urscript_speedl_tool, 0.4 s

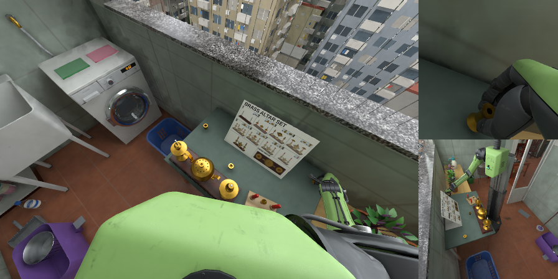R 617 809 167, 10 99 6, 85 -12 52, 9, tips 15 33 124, 24 59 125, 7 55 125, -10 43 56. Base. Camera 888, 0 88 48, 100 0 0

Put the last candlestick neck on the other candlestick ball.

speedl(in_tool([0.000, 0.007, -0.066, 0.00, -0.02, 0.14]), a=5)
rq_move(255)
set_thumb([0.000, 0.005, -0.002])
set_index([0.000, 0.000, 0.000])
set_middle([0.000, 0.000, 0.000])
set_ring([0.000, 0.000, 0.000])
set_base([0.000, 0.000, 0.000])
